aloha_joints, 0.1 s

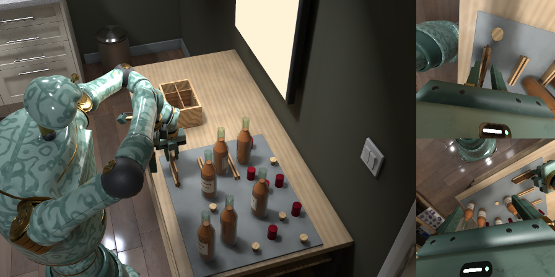R joints 135 6 -96 98 158 -101 119, 346 45 1180, 0 0 -100, 0 100 0, 110. L joints 63 67 -70 126 107 -107 16, 372 291 912, 0 0 -100, 97 26 0, 24. Torso joints 333. Base. Camera 499 -907 2161, 1 72 -69, 100 -2 -1
[1.101, 1.170, -1.220, 2.203, 1.864, -1.863, 0.282, 0.22, 2.358, 0.096, -1.677, 1.709, 2.766, -1.760, 2.084, 1.00, 0.333, 0.000, 0.000, 0.000]

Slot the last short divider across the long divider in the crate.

[1.092, 1.168, -1.220, 2.199, 1.850, -1.854, 0.276, 0.22, 2.357, 0.096, -1.677, 1.709, 2.766, -1.760, 2.084, 1.00, 0.333, 0.000, 0.000, 0.000]
